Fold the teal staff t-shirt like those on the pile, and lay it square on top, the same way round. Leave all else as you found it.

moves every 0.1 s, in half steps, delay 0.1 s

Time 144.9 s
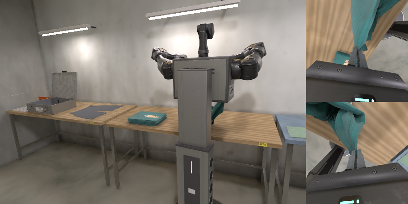C513 R640590640500600500593500536004e689499611 L565582697501600500472500404005e506495694

R536432470499472498500e526440453 L471448505501514502500e468462477
R536432470497472499500e522434446 L469448506501514502500e472452472
R536434470498472501500e516426440 L470450504500514500500e471458473
R538436469498474501500e517432437 L470452504500514500500
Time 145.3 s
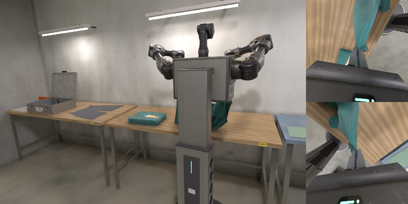C513 R648577635500600500584500554004e694486600 L559572698501600500463500407005e500487689

R538438469500474500500 L470452504500514500500
R538440469500476500500 L471452505498512501500e474472475
R538442469498476501500 L473454506498512501500e479464471
R536446470498478501500 L473456506501512502500e480468472
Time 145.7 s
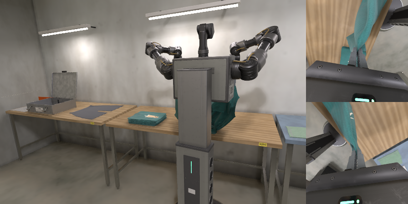C513 R655565629500600500574500567004e698477588 L553563699501600499455500411005e494482684

R534450471500478500500 L474458503501512502500e478478478
R532454472499480498500 L474460503500510500500e479482480
R532456475499482498500 L475462505500510500500e483476478
R528462477498484501500e504472451 L477466504500508500500e488472475
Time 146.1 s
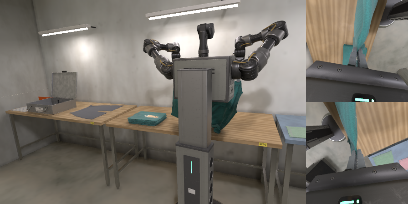C513 R661556624500600500564500577004e701472578 L548555700501600500449500414005e490478680

R527464478498484501500e496466449 L481468504501508502500e489476476
R525468479500486500500e495470455 L483472503501506502500e490484483
R522472483500488500500 L485476502501506502500e490490487
R512484489 L491486501
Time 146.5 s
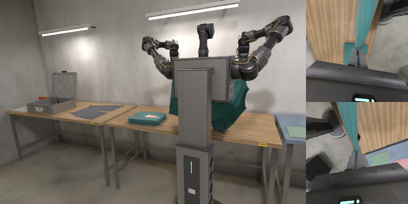C513 R666550620500600500556500583004e702466569 L544550701500600500445500416005e488474676

R505494497 L496494500
R500500500499500498500
hold
hold
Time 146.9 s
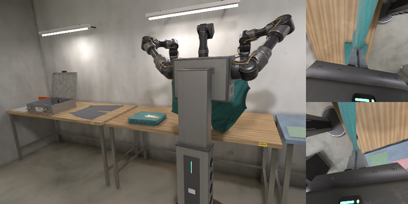C513 R667549619500600500555500583004e701466568 L544549701500600500444500417005e488474676

hold
hold
hold
hold
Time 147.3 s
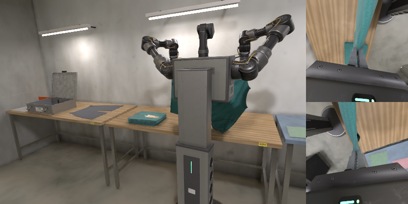C513 R667549619500600500555500583004e701466568 L544549701500600500445500417005e488474676

hold
hold
hold
hold
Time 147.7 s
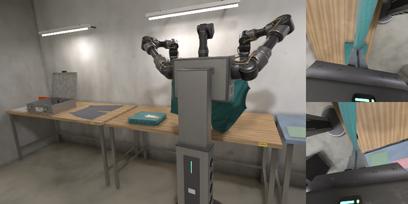C513 R667549619500600500555500583004e701466568 L544549701500600500445500417005e488474676

hold
L500500500
hold
hold
hold
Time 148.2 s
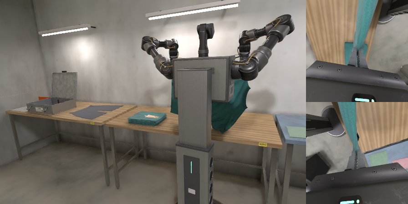C513 R667549619500600500555500583004e701466568 L544549701500600500445500417005e488474676

hold
hold
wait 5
R503500498 L498500501
R505500497502500499500 L497500502499500498500
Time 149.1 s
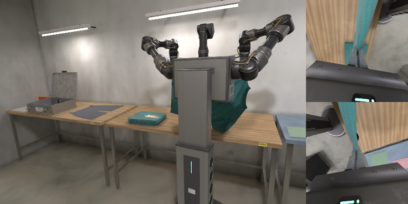C513 R667549619500600500555500583004e701466568 L544549701500600500444500417005e488474676

R507498496 L493498504
R506498494 L493498504
R506498494 L491498505
R509500495 L493500504
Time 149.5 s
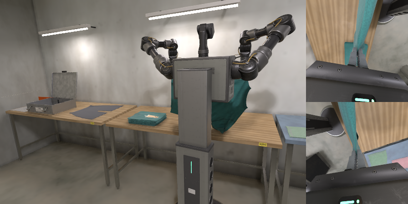C513 R668549618501600500555499583004e702466567 L543549702501600500445500417005e486475676

R507500496 L493500504
R505500497 L495500503
hold
R502498499
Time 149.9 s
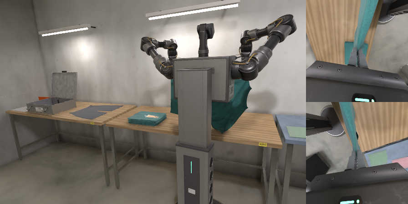C513 R669549618500600500555499583004e703467566 L542549702501600500445500417005e486475675

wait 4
R499498498 L500496500
R499486498e500486500 L500486500e502484499
R499470498e500468500 L500470500e502466499
R502452499e499454498 L499452498e502452499
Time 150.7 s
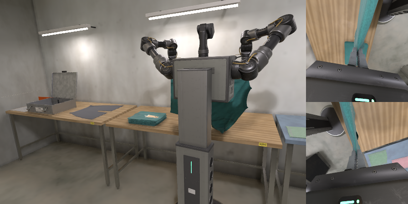C513 R669547618500600500555500583004e703464566 L542548703501600500445500417005e486472675

R501444497e498450497 L499442498e502448496
R501444497e498450497 L499444498e503450498
R499450498e499452498 L500450500e503452501
R500454500e500454500 L500454500e501454502
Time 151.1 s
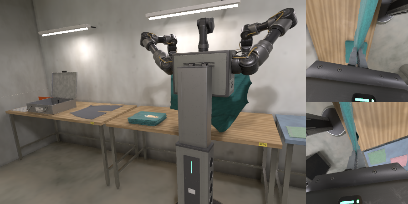C513 R669537617500600500555499583004e703454565 L542537702501600500445500417005e486462675

R501456502e500454500 L500456500e501454502
R501462502e502456503 L500460500e499456503
R502476499e503468505 L500476500e500468504
Le499486503
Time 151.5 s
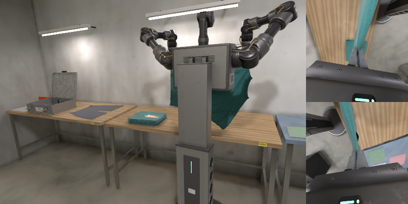C513 R669529618500600500555499583004e703446566 L542529702501600500445500417005e486454675

hold
hold
hold
hold
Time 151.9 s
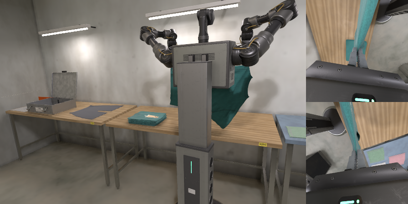C513 R670528618500600500555500583004e703446566 L542529703501600500445500417005e486454675

R499498498
L499498498
hold
hold
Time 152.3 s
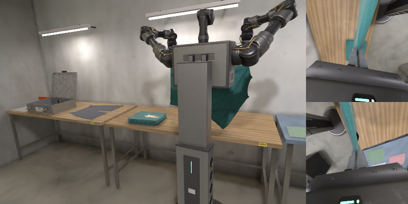C513 R669528618500600500555499583004e703446566 L542528702501600500445500417005e486454675

hold
hold
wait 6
R500500500 L500500500
R503508505 L503506505501500502500
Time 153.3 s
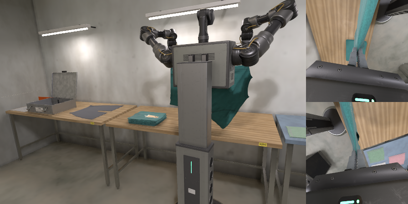C513 R669528618500600500555499583004e703446566 L542529702501600500445500417005e486454675

R508516509 L507514512
R512524516 L513522518503502501500
R515526522 L515526522
R516530523502500499500 L517530525
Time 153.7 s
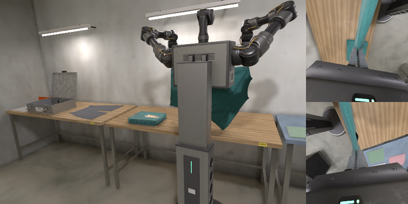C513 R671532621500600500555500583004e704448569 L544532705500600501444501417005e489455678

R518532524 L518532527502500499500
R519534526 L518536527
R520538528502500499500 L519538528503500498500
R522542531503500498500 L521542532503500498500
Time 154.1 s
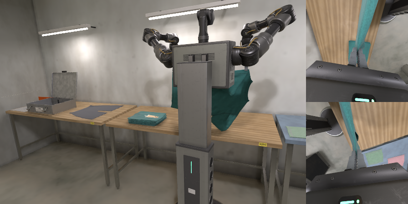C513 R675539626501600501556499583004e705453574 L547539711501600502444502417005e493458682

R524544534 L524542534503500498500
R525546536503500498500 L525546536503500498500
R526548538503500498500 L526548538503500498500
R526550538503500498500 L525550539503500498500e526538529
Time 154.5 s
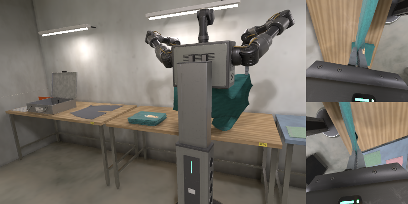C513 R679548633502600503556496583004e707459579 L552549718502600503444504417005e498463687

R526552538503500498500 L525550539503500498500e526540529
R527554540502500496500 L527552540503500498500e528542528
R528554541504500495500 L528554541505500497500e529546527
R529554543 L528556541e531546526
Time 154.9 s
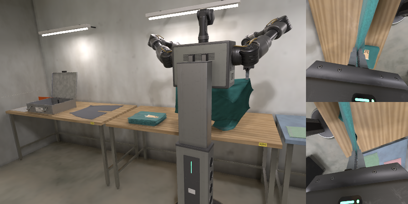C513 R685559641503600505555494583004e707467586 L557559726503600505445506417005e504471693

R528554541503500498500 L527554542503500498500e532544523
R528554541503500498500 L529552543503500498500e532548523
R530554540 L528554541503500498500e533548521
R527554540503500498500 L528554541503500498500
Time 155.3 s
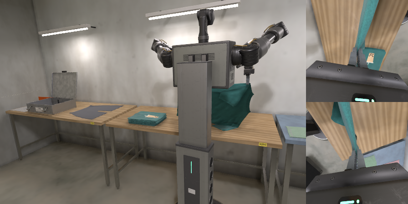C513 R690570649505600506555492583004e707475592 L563570734504600507445508417005e511481697

R527552540503500498500 L527552540505502497500
R527550540505500497500 L527550540
R526548538 L525548539503500498500
R524548534503500498500 L524548537503500498500
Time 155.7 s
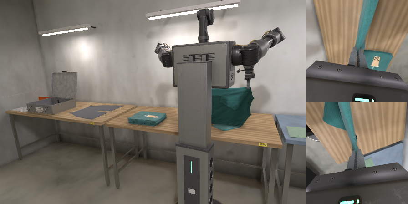C513 R696580657506599508555490583004e705483598 L568580742506599509445510417005e520488700

R524546534 L524546534503500498500
R522542534503498498500 L521542532503500498500
R522540531e493544520 L520540530
R519536526503500498500 L519536528503500498500
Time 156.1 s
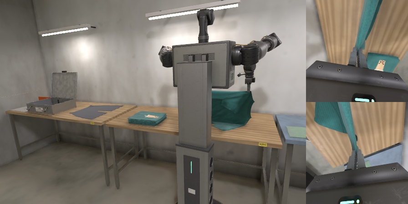C513 R700589664506599510554488583004e703491603 L573589749507599510445512418005e528495701

R518534524 L517532525
R515528522 L515528522
R513524518501500497500 L513522518
R506514510 L507514512502500499500
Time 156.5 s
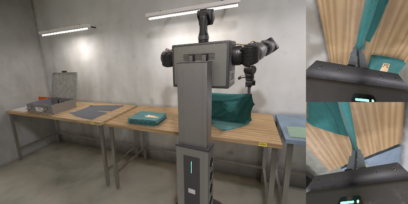C513 R703595669507599511555487583004e701497606 L576595754507599511445513418005e534500702

hold
R500498500
hold
hold
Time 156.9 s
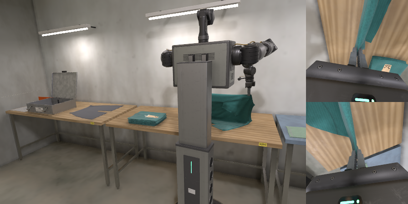C513 R703596669508599511555487583004e701498607 L576596754508599511445514418005e535501702

hold
hold
hold
R502498499
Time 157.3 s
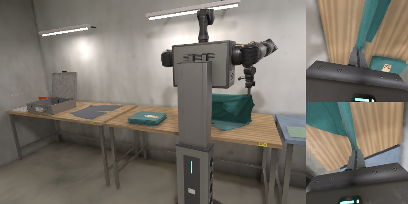C513 R703596669508599511555487583004e701498607 L576596754507599511445514418005e535501702

hold
hold
hold
hold
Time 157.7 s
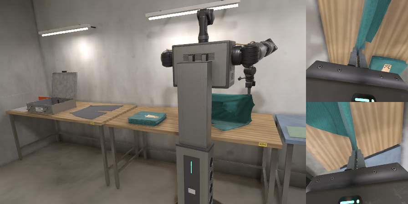C513 R704596669508599511555487583004e701498607 L576596754507599511445514418005e535501702

hold
hold
hold
hold
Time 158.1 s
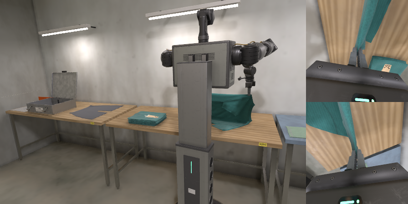C513 R704596669508599511555487583004e701498607 L576596754507599511445514418005e535501702

hold
hold
hold
hold
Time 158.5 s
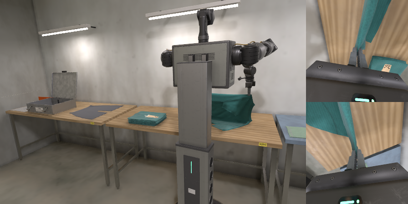C513 R704596669508599511555487583004e701498607 L576596754507599511445514418005e535501702

hold
R498504501503502498500 L502504508503502498500
R495508503505504497500 L505508518505504497500
R493512504507506496500 L508512526507504496500
R491514505509506495500 L511514531509506495500
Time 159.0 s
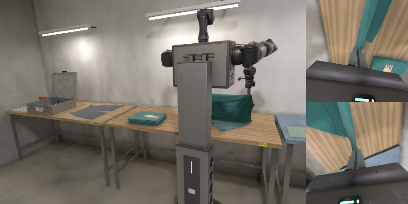C513 R703597670509599513556484581004e701498606 L577597756509599513444516419005e536503702

R491516505509506495500 L510516533509506495500
R491516505508506493500 L510516533509506495500
R491514505506506494500 L510512529509506495500
R492512502504504495500 L506512522507504496500
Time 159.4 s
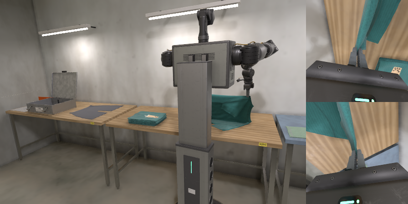C513 R701600671513597518559478578004e701501606 L579600763513598518441522422005e539507701

R491512496503502498500 L498512508
R490516490 L492518493502502496500
R487522482502500499500 L486520483
R485524478503500498500 L483524478
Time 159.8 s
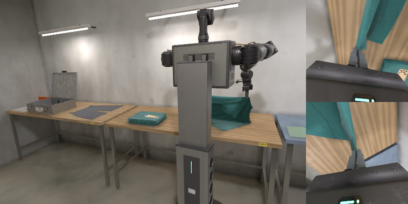C513 R700603670515597520559475577004e702503606 L578603764515597520441525424005e536509702

R482528476 L480526477502500499500
R481530474502500496500 L481530474503500498500
R479534471e510528490 L478532473
R476536470503500498500e513540486 L476534470502500496500
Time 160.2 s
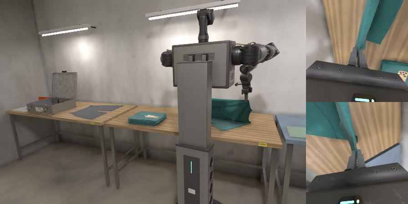C513 R696609665516596521559473576004e704506604 L575609759516596521441527424005e528510702

R475538468503500498500e515542482 L475538468502500496500
R474538467503500498500e509534488 L474540467503500498500
R474540467503500498500e503530494 L471540466503500498500
R473542465503500498500 L470542464503500498500
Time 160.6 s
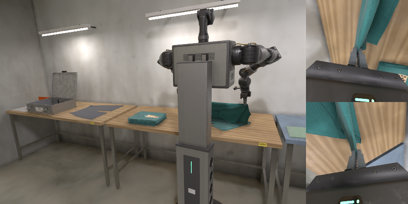C513 R691616659518596524559471575004e706513601 L570616753517596523441529425005e520513702

R470544464502500496500 L469544462502500496500
R469544462502500496500 L470544464504500495500
R469544462503500498500 L470544464
R471544461503500498500 L469544462505500497500
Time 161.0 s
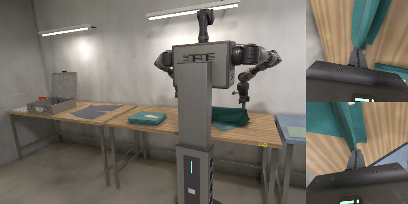C513 R685625652520595525558468575004e706520601 L564625746520595526442532425005e512518701

R470546460503500498500 L468544461
R469544462504500495500 L468544461505500497500
R469544462e497554486 L468544461
R469542462503500498500e500556479 L469544462504500495500
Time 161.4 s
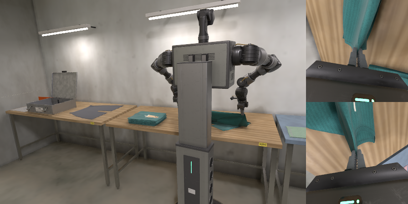C513 R679634645521594528557465574004e705529599 L558633738521594528443535426005e505523699

R471542461503500498500e495554482 L470542464
R471542461505500497500 L471540461503500498500
R470540464 L471538466505500497500
R471540466502500496500 L471540466
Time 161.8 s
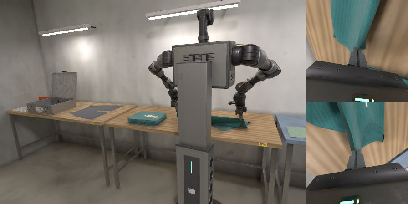C513 R674642637523593530557462573004e704538596 L553642731522593530443538427005e500528696

R472538468502500496500 L472538468502500496500
R474536467502500496500e490546483 L472536468503500498500
R478532469503500498500e496548472 L473532469505500497500
R479532471503500498500e495544475 L478530469
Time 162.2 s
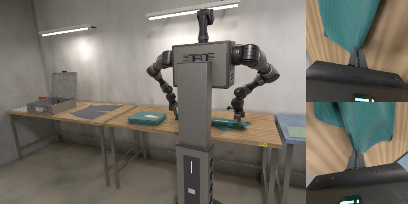C513 R668649631525592532556460572004e701547594 L547649725524592532444540428005e496533694

R480530472503500498500 L480528472503500498500
R479526475503500498500 L482528476
R481524479503500498500 L481526479502500496500
R484522479 L482522480
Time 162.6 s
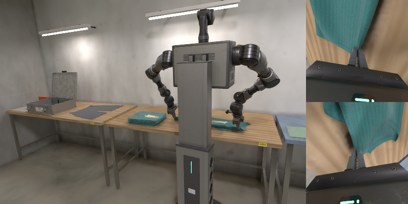C513 R664655626526591534556458571004e699553591 L543655719525591534444542428005e494537691

R487518482502500499500 L483518482
R488514484502500499500 L487514485502500499500
R493510488 L492508491
hold
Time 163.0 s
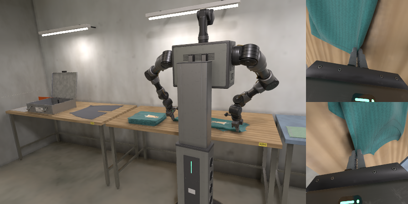C513 R662658623527590535555456571004e698556591 L540658716527590535445544429005e492539690

R500500500
hold
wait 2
R497496495499500498500 L499496494
R495492491497500499500 L497492490
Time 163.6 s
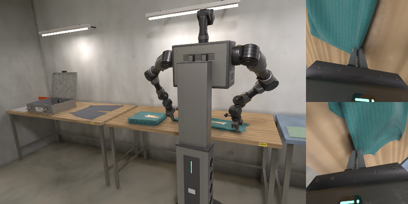C513 R662659622527590535555456571004e698556591 L540659716527590535445544429005e492539690

R490488487 L493488488498500501500
R489488485498500501500 L490488487
R486488480498500501500 L489488485497502502500e478492494
R486490480497502502500 L487490485e476496491
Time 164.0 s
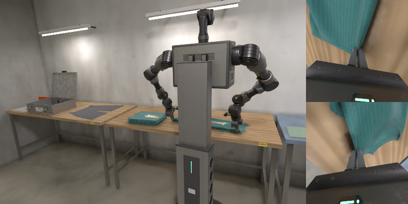C513 R660656620526590534555457572004e698557590 L539657714526590534445543429005e489537689

R485492478 L486492483e480494493
R484496479 L486494483499500503500e485494495
R484500479497500502500 L486498483498500504500
R484502479 L487502482
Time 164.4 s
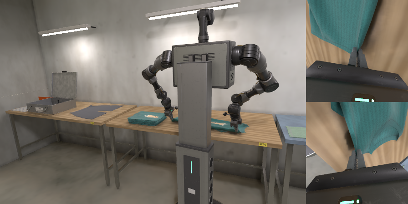C513 R657655616526591532556459572004e697559588 L536655710525591533444541428005e486536688

R485506478497502502500 L486506483497502502500
R484508479 L486508483
R486510483498502501500 L487508485
R487512482498500501500 L488510484498500501500
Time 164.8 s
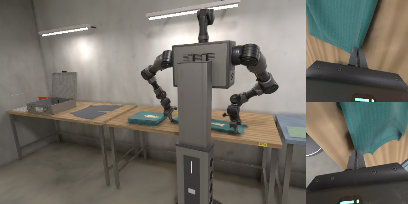C513 R654656612525592530557461572004e695562587 L534656707524592531443539428005e484537687

R491512484498500501500 L490510487
R493510488498500501500 L492510491498500501500
hold
R498502497
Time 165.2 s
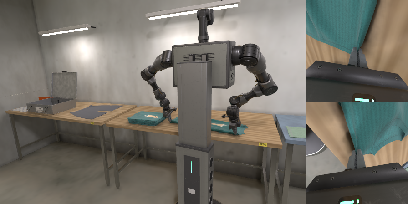C513 R652658609524592529557462572004e694563587 L532658705524592530442538428005e484538687

hold
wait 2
R503490505499500503500 L505490504
R508480509 L508480509501500502500
R514470517 L512470516
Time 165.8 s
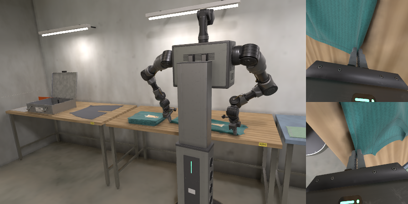C513 R652657610523593529558463573004e696562587 L532657705524592530442538428005e484537687

R516468521 L513466518
R518462524502500499500 L515462519
R521460525 L516460521
R522456527 L518456524502498499500
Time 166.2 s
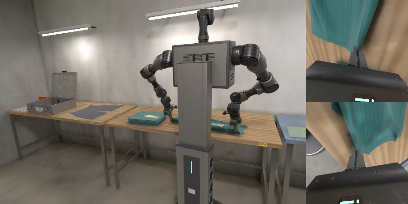C513 R655650614523593530558462572004e698558588 L535651709523593530442538428005e483532688

R524454530502498499500 L521452525
R526450533 L523448528
R529446534 L524446530
R531444538499500498500 L526444533502498499500
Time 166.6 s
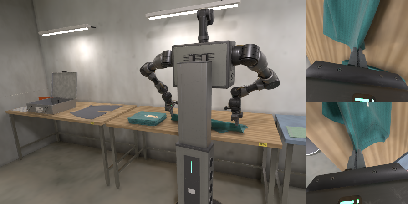C513 R660641620523592531557462573004e702550591 L539641714523592531443539428005e483526689

R532440539501498497500e516438528 L527442535
R534438543e517424529 L527438535502498499500e508462514
R534436543e522424522 L528434537
R536436546502500499500e520432511 L531434538502498499500
